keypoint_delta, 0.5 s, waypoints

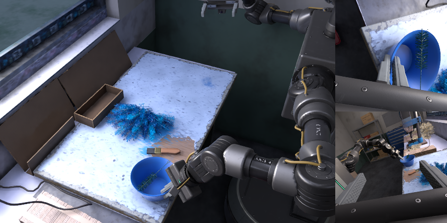R 203 593 1223, -26 7 -96, -95 14 27, 110. L -1 888 589, -52 84 13, -48 -42 77, 7. Camera 955, 0 68 74, 100 0 0

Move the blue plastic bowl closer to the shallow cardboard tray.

R500500500 L500490501502502495498498502
